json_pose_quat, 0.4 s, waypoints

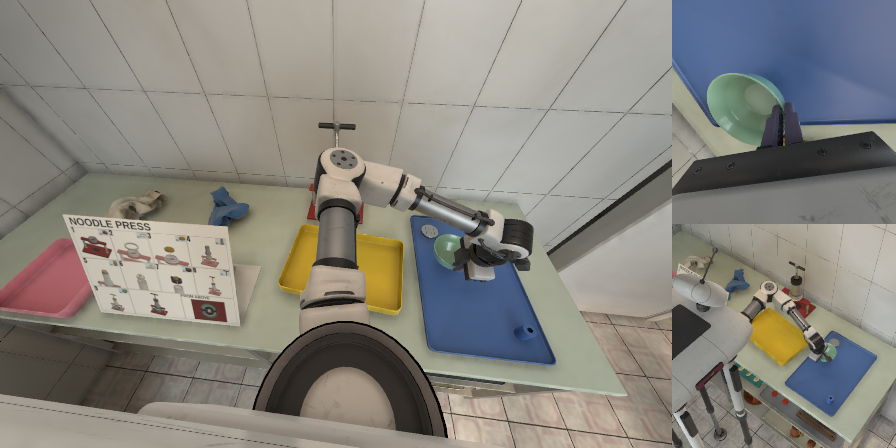R 599 -308 898, 26 0 -97, -97 0 -26, 5. Base. Camera 246 8 1474, 64 7 -77, 11 -99 0
{"arm": {"position": [0.599, -0.308, 0.898], "rotation": [0.091, -0.701, 0.701, -0.091], "gripper": 0.005}, "base": [0.000, 0.000, 0.000]}

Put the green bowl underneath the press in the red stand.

{"arm": {"position": [0.675, -0.169, 0.909], "rotation": [0.091, -0.701, 0.701, -0.092], "gripper": 0.002}}
